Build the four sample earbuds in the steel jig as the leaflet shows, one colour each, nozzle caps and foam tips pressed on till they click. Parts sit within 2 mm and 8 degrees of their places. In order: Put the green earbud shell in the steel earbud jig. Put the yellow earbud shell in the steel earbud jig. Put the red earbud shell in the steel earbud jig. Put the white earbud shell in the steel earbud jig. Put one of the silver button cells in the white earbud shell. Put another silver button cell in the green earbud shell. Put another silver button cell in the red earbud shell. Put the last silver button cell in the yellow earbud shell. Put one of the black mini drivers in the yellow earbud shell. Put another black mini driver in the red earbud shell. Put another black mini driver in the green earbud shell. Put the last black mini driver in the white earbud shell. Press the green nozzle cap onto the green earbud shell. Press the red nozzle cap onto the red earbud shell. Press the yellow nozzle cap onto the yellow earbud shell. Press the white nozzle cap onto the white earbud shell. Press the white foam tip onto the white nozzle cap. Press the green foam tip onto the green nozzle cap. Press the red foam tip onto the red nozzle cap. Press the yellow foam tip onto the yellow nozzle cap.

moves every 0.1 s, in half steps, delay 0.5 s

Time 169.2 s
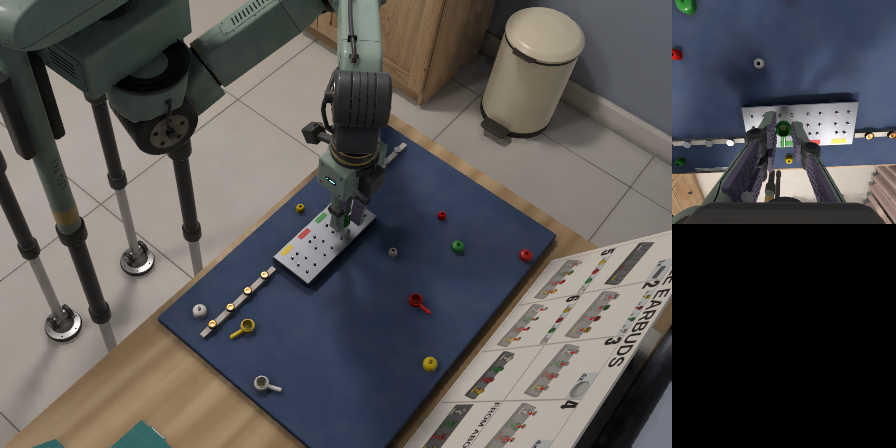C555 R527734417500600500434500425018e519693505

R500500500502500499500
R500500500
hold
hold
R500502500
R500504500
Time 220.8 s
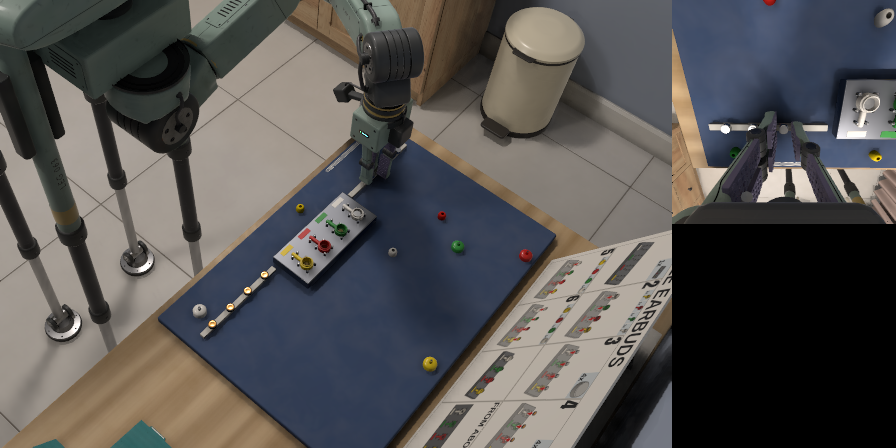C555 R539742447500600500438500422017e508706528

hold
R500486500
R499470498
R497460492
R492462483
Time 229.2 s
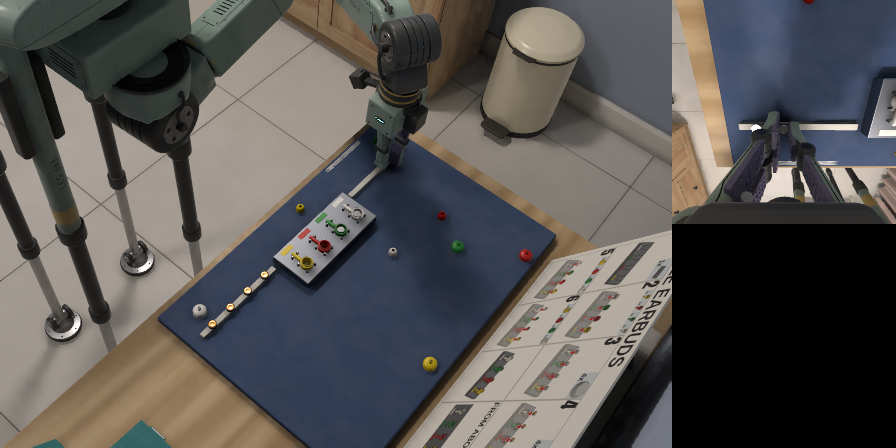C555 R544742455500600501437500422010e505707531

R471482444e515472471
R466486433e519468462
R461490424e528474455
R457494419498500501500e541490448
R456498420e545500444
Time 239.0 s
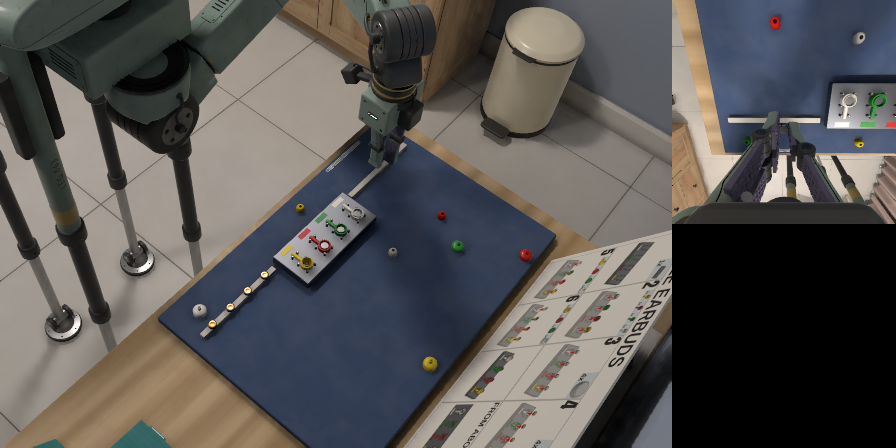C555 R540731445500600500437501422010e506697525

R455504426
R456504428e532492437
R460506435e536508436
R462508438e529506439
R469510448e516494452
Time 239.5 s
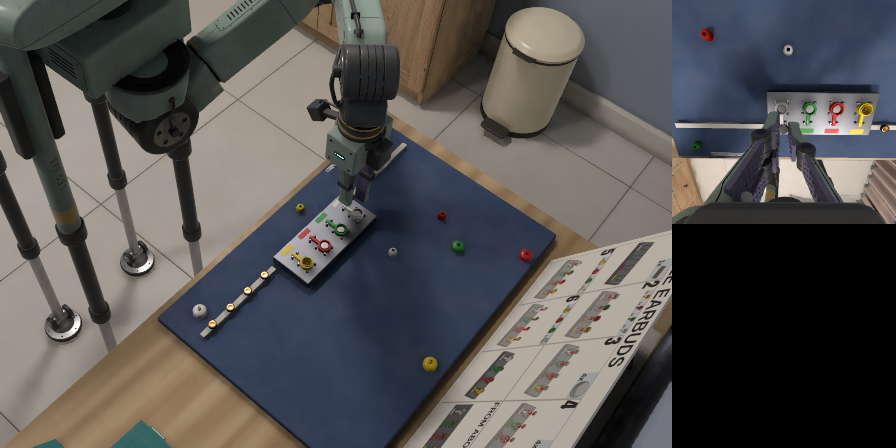C555 R528731425500600500438500422010e516695512

R474510457
R482510471e512502470
R488512481e514514479
R494508489e511514489
hold
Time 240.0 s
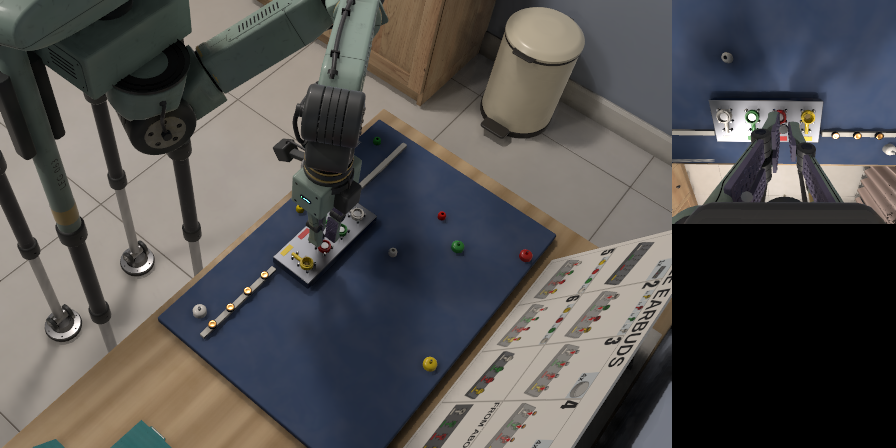C555 R517732407500600500438500422010e524693496

R500500500
hold
hold
R500502500
R500506500
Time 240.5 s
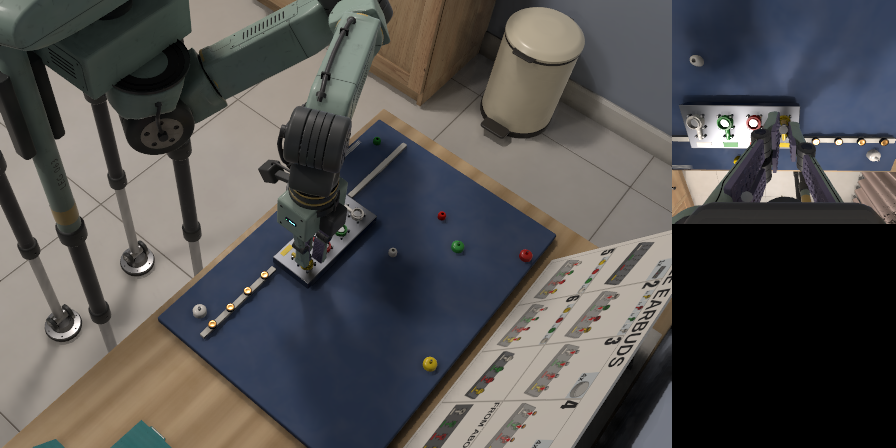C555 R514735401500600500438500422010e527693488

R500508500
R499510498
R499508498
R500506500
R500504500
hold
R500500500
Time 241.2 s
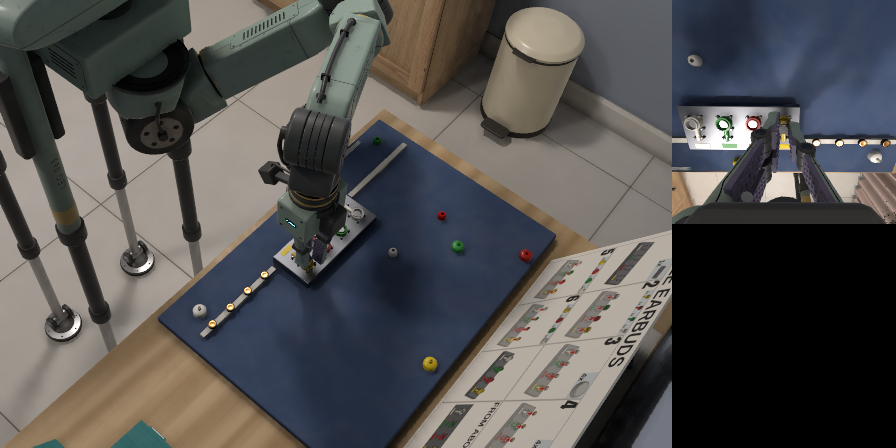C555 R514736401500600500438500422010e527694489

hold
hold
hold
hold
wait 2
R500500500500500500507
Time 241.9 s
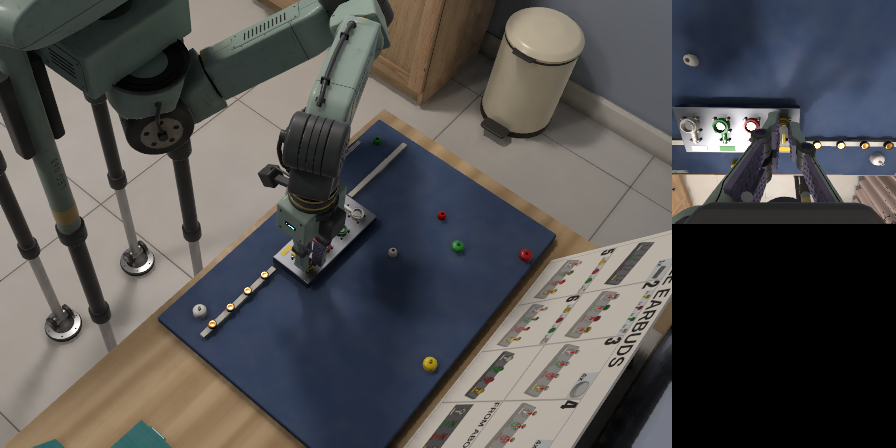C555 R514737401500600500438500422010e527694489

hold
hold
hold
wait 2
R500492500
R497482500
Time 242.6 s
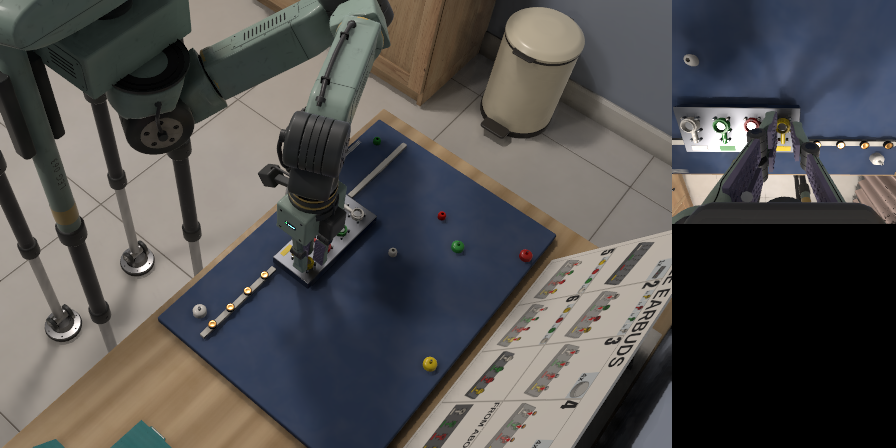C555 R514737401500600500438500422017e527694489

R494474499
R492474499
R488478497
R478482494
R468492492
R461502489e507502479
R459510489e516518472
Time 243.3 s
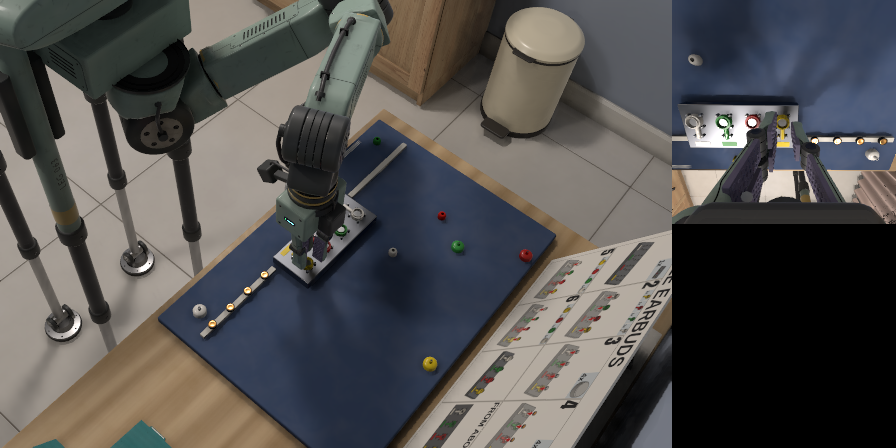C555 R513734401500600500438500422017e527693488

R461516489e516518475
R471522492
R478526494
R484530495
R490528497
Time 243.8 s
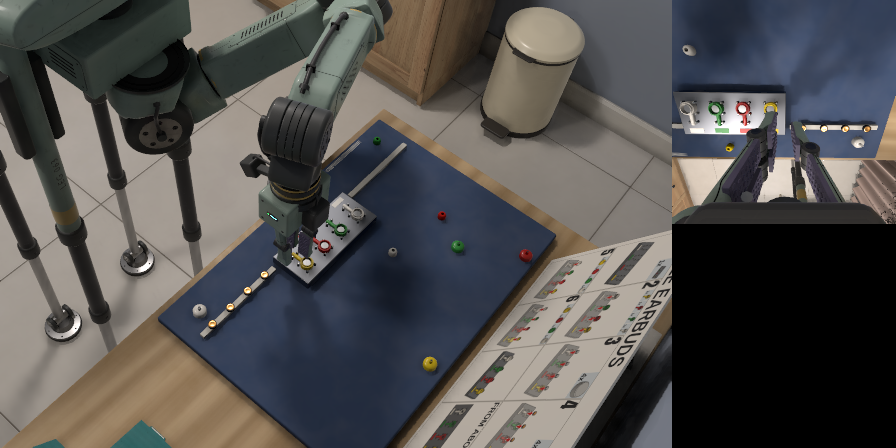C555 R507730400500600500438500422017e527691485

R496516498
hold
R500500500
hold
hold
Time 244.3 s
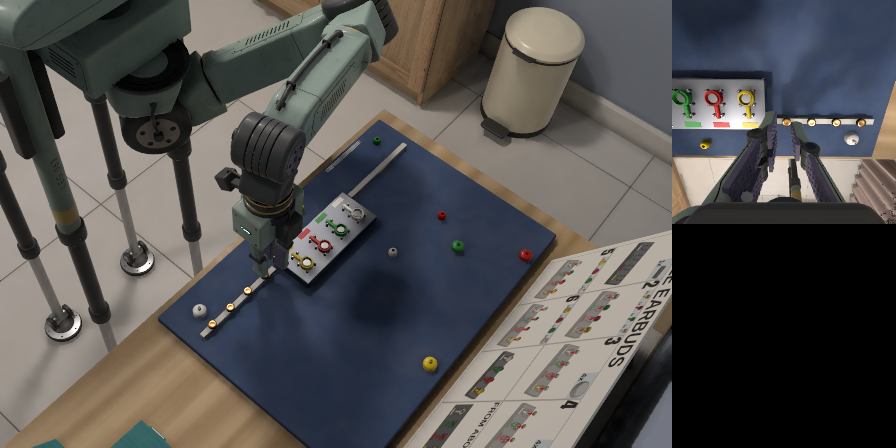C555 R499736398500600500438500422017e529694481

R500502500
R500506500
R498508501
R497508500
R499510498
R500510500
R500510500
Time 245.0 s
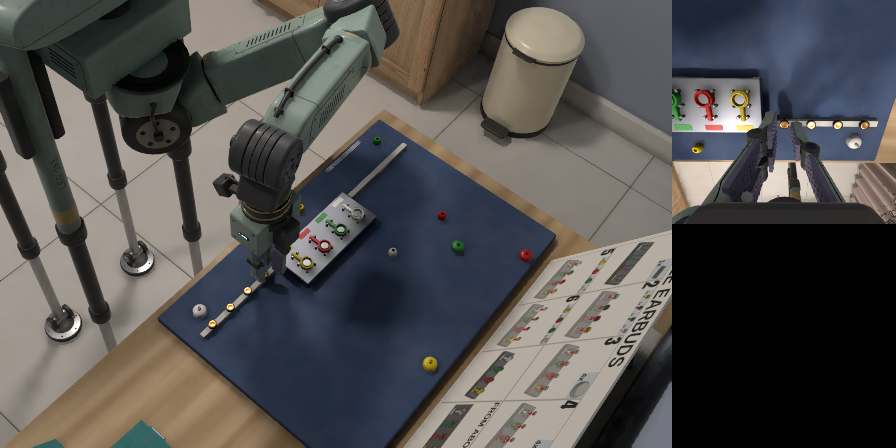C555 R499738397500600500438500422017e530695480

R500508500
hold
hold
hold
R500500500500502500492
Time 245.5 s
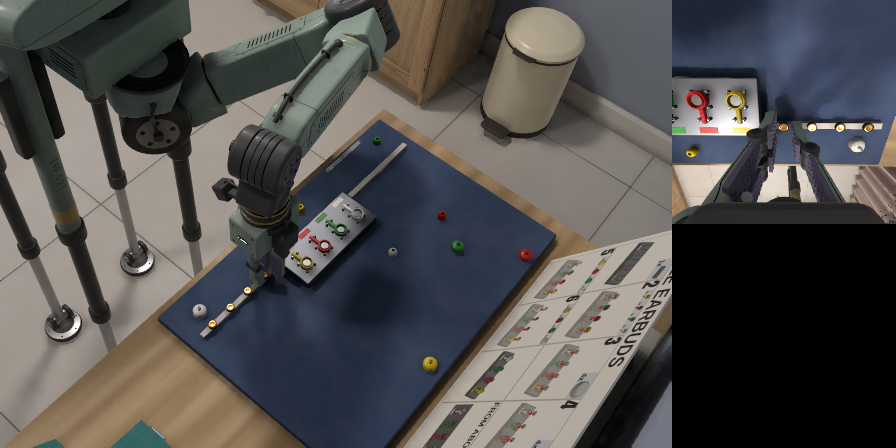C555 R498741397500600500438500422017e530696480

hold
hold
hold
hold
R501500502500500500497
hold
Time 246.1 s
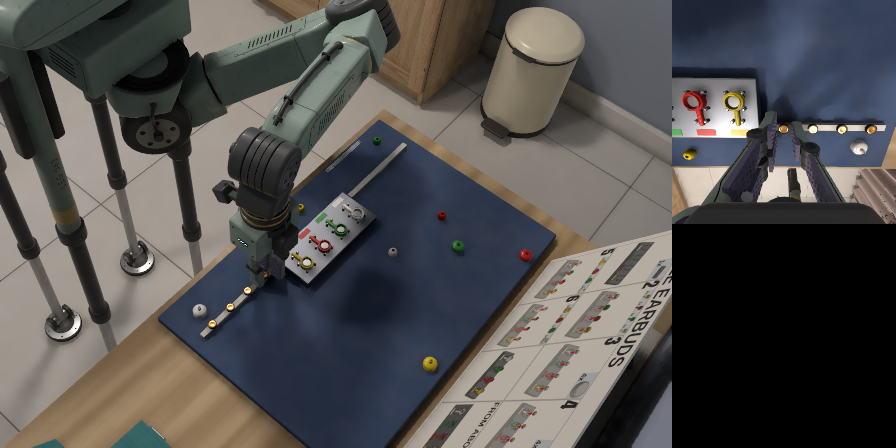C555 R498742397500600500437500422016e530696480

R500500500
hold
R500494500
R500482500
R500472500
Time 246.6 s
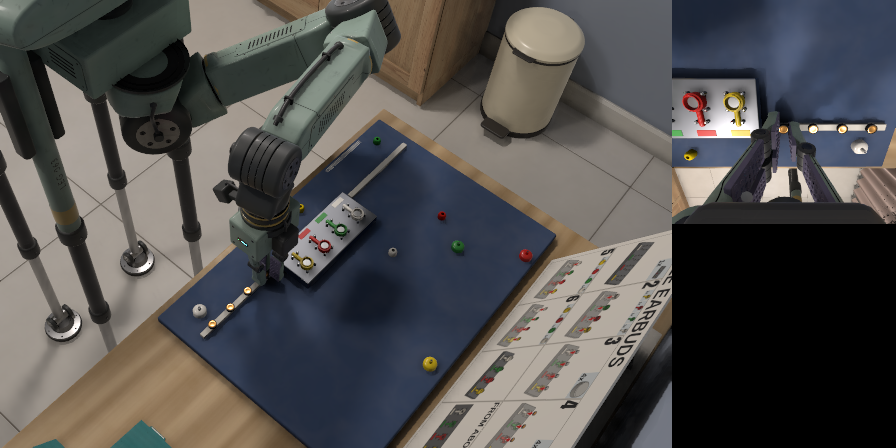C555 R499742397500600500437500422010e530696480

R503466500
R508466501e491484502
R515468503
R525474506
R532482508
R537492509501498502500
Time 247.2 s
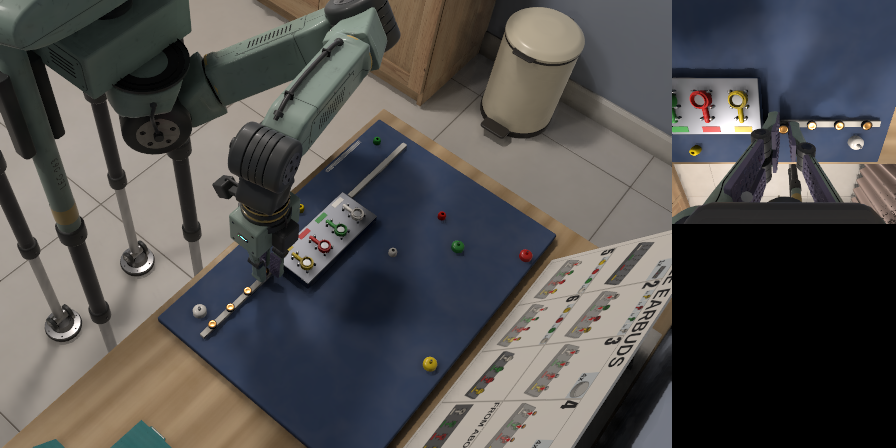C555 R498739397500600500437500422010e530695480

R540498509
R540506509
R535512509
R526516508
R516518505
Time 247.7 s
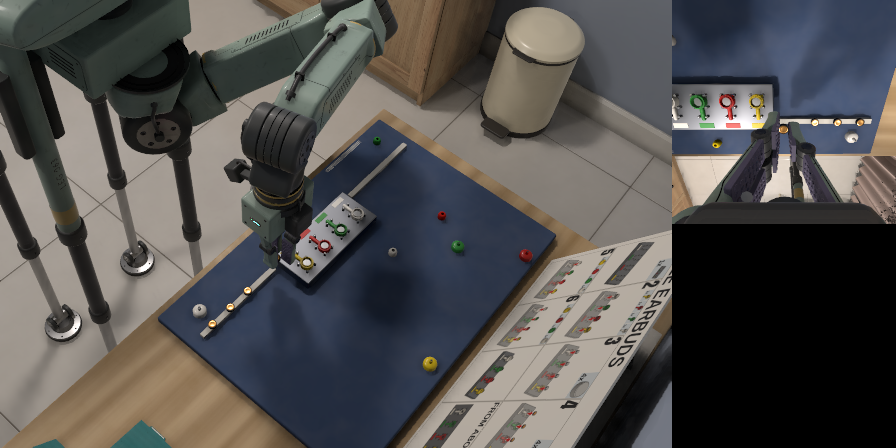C555 R503731399500600500437500422010e529694482

R508514501
R503508500
hold
hold
hold
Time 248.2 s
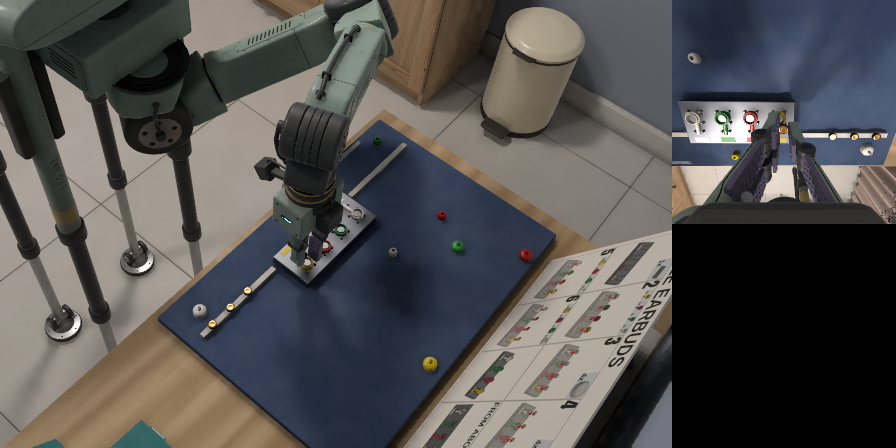C555 R513733401499600500438499422010e530698486

R500500500
R500502500
R501506502
R501508502
R501508502
R500506500
hold
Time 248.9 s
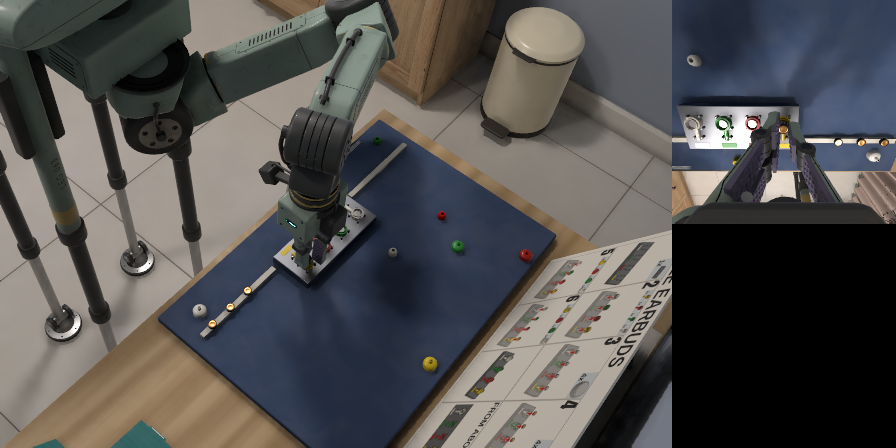C555 R514735401499600500438500422010e530699486

hold
hold
hold
R499500498
hold
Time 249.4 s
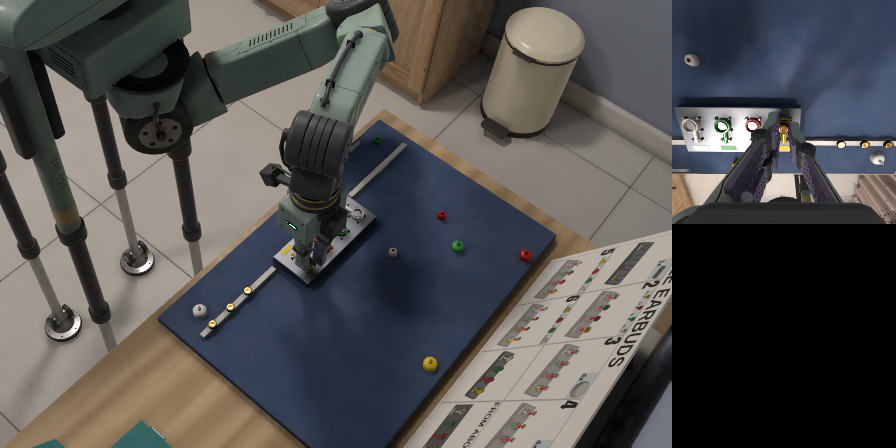C555 R514737401499600500438500422010e531700487

hold
hold
R500500500500500500507
Re497492502
hold
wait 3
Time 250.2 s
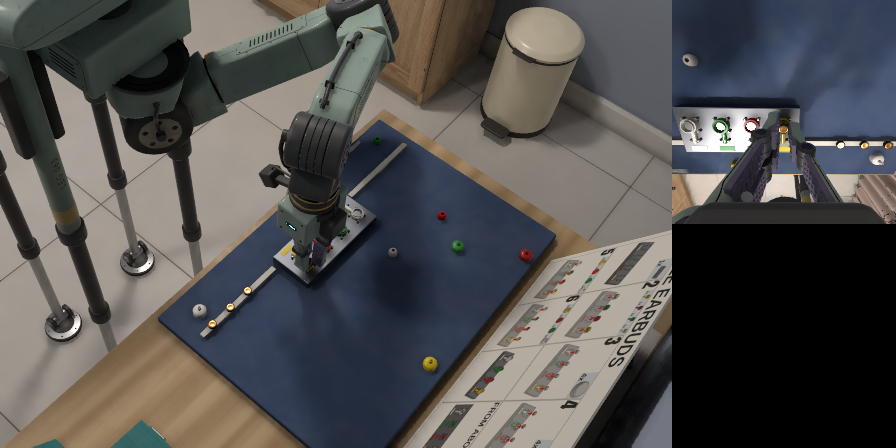C555 R514737401499600500438500422010e531700486

R500490500
R497478500
R493472498
R487472493
R477480487
R467486483
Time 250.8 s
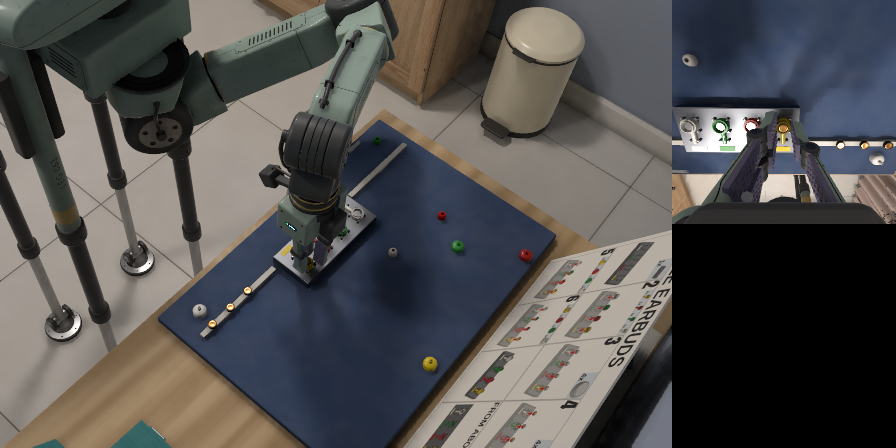C555 R514737401499600500438500422017e530699487

R456494479500500497500
R450502475
R446510473
R449516474e505502461
R456522476e512520457
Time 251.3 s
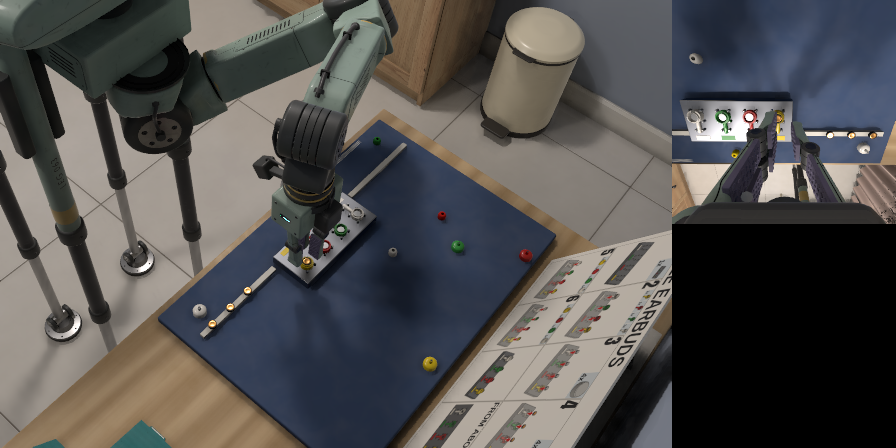C555 R511731400499600500438500422017e529696484

R467528480e513522465
R477530487
R487528493
R495518496
hold
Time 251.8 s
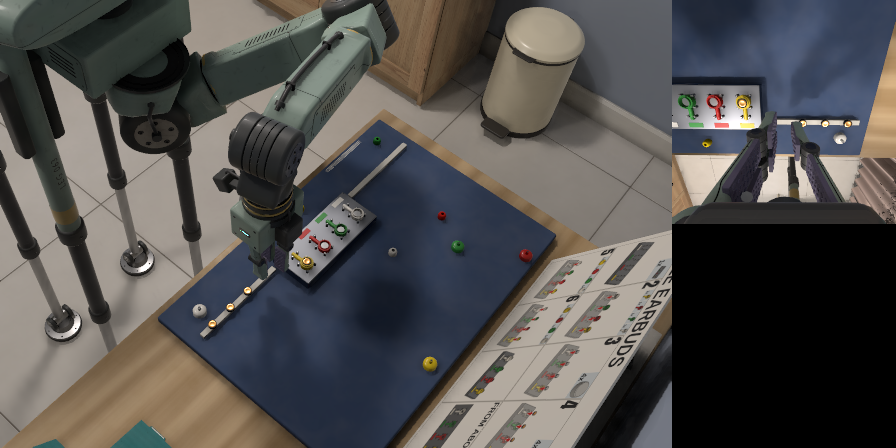C555 R498732394501600501438501422017e529692475

hold
hold
R500502500
R500504500
R500508500
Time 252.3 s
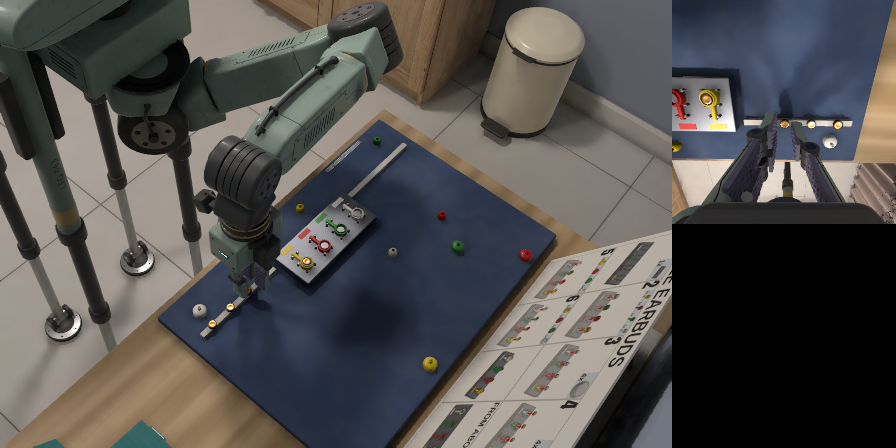C555 R493738390501600501438501422017e531696470

R500510500
R499510498
R499508498498500501500
R500508500
R501508502
R501506502
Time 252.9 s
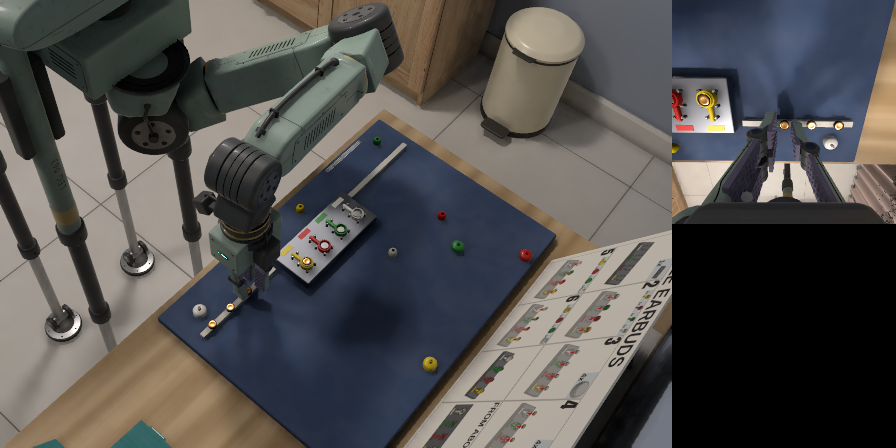C555 R493739390500600500438501422017e531696470

R500504500
hold
hold
R500500500500500500492
hold
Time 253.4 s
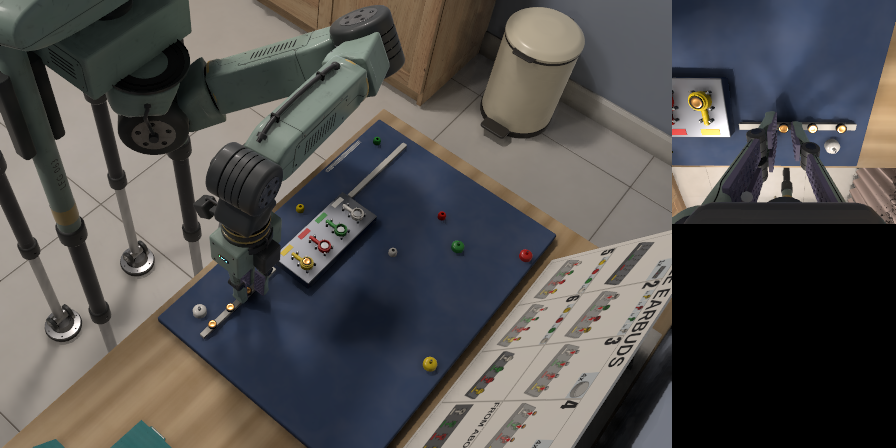C555 R493742390500600500438500422017e532697470

hold
hold
hold
R500500500500500500497
hold
hold
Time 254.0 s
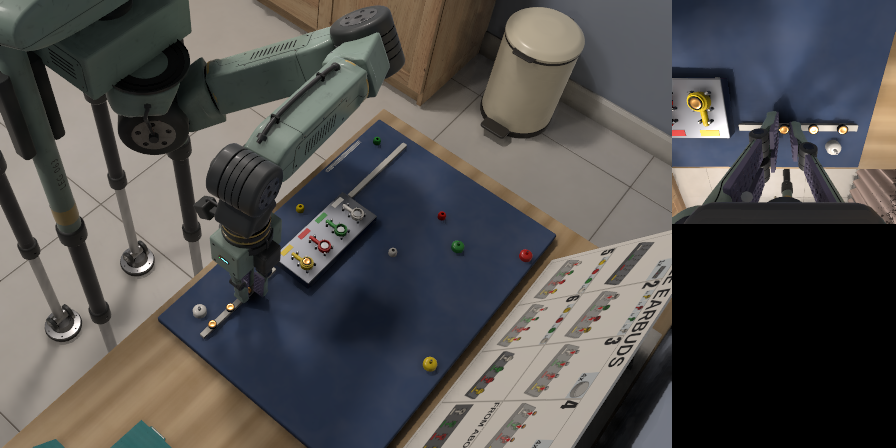C555 R493742390500600500438500422011e532698470

R500486500
R501470502
R506462505
R516462511
R530466519
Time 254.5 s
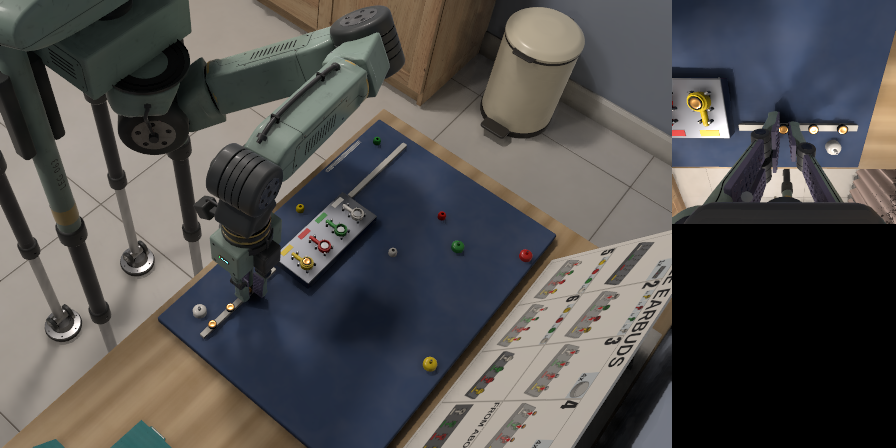C555 R493742390500600500438500422010e532698470

R544474527e497500535
R554482537
R559490543502502499500
R563498545
R564502544e498522552
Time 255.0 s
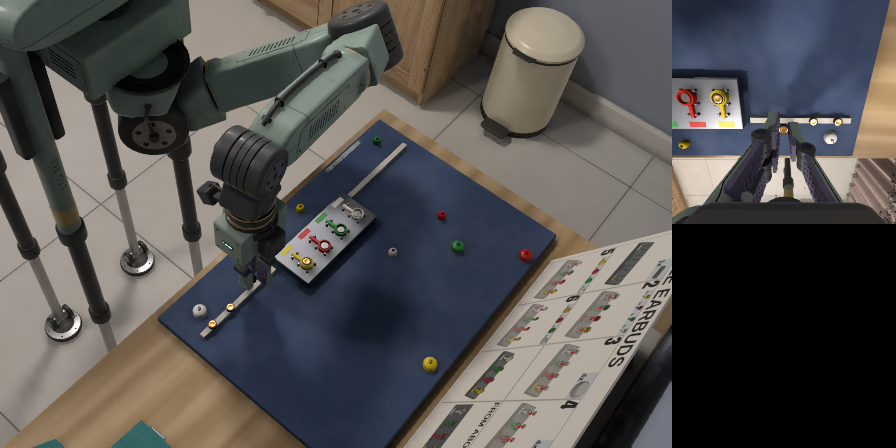C555 R495734392500600500438500422010e531696471

R559508540e484500558
R553510535e481490553
R538514526e490500536
R524516517e498510520
R512514509
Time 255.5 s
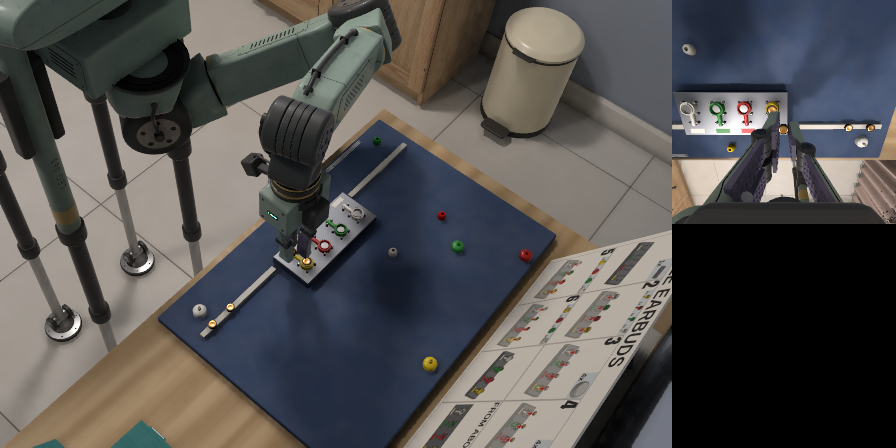C555 R510731402500600500437500422010e531700483

hold
hold
hold
R499502498
R497504500
